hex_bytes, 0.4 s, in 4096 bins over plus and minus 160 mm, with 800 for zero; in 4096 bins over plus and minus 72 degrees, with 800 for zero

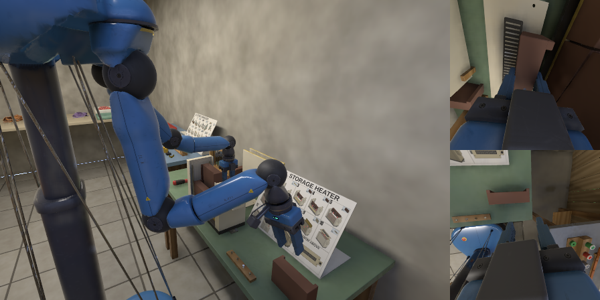R 183 460 537, 29 96 -2, 61 -20 -77, 47. L 21 591 1208, 0 100 0, -84 0 -54, 40. Base. Camera 708, 0 32 95, 100 0 0

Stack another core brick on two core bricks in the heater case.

8008008008008008008087FF808774800800800AE9800800800
